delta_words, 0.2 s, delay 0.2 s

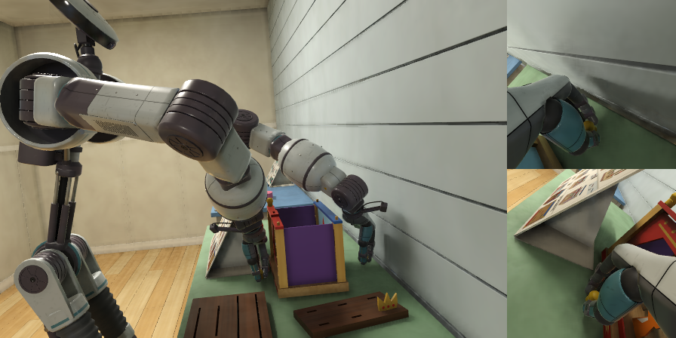R -23 459 1205, 7 100 -2, 21 0 98, 9, tips 22 42 153, 30 73 154, 6 70 154. L 320 455 1258, -8 100 -5, -45 -8 -89, 10, tips 21 -44 153, 30 -75 154, 6 -73 154. Base. Camera 1252, -1 11 99, 100 9 0

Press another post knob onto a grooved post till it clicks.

R left 6 up 49 near 3 cw 1 close 9t500504499i500497499m500498499 L left 2 up 49 away 1 tipaway 0 close 10t501497499i500503500m500501500 B500500500
